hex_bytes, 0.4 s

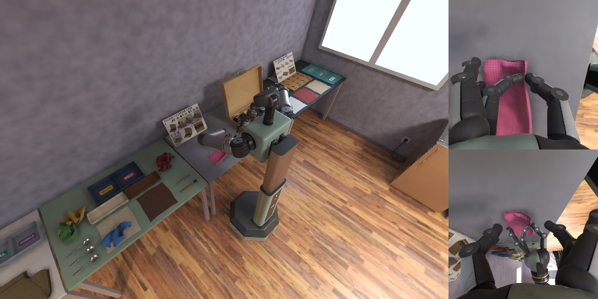R 151 1487 1478, -37 87 -34, 67 0 -74, 74, tips 0 -46 145, 23 102 129, 0 45 147, -23 101 131. L 60 1557 1368, 17 93 33, 66 14 -74, 0, tips 0 11 145, 23 -77 146, 0 -6 144, -23 -77 145. Base. Camera 1618, -1 76 65, 100 1 0

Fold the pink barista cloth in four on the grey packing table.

8008008008008008006828008008008008008008008008008008008008267D4761800800800FFF8008008008007FD7F1800800800800800800800800800
